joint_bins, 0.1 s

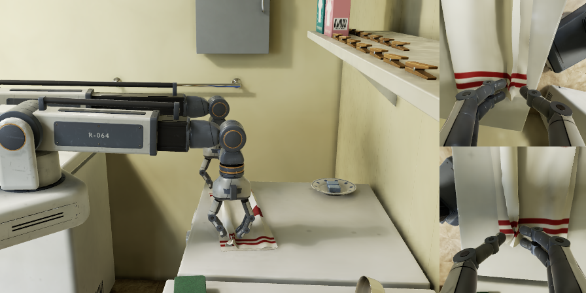R joints 38 87 51 0 -87 -2, 421 -460 39, 0 0 -100, 81 -58 0, 22, tips 0 -20 145, 12 19 146, -12 19 146. L joints -32 87 244 0 -88 -3, 609 -186 37, -1 0 -100, -82 58 1, 22, tips 0 20 146, 12 -19 147, -12 -19 147. Torso joints 653. Camera -296 -1256 575, 62 73 -28, 76 -65 -1

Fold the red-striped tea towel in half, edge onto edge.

128 129 128 128 127 128 45 128 128 128 128 128 128 128 128 128 128 128 128 128 128 128 45 128 128 128 128 128 128 128 128 128 128
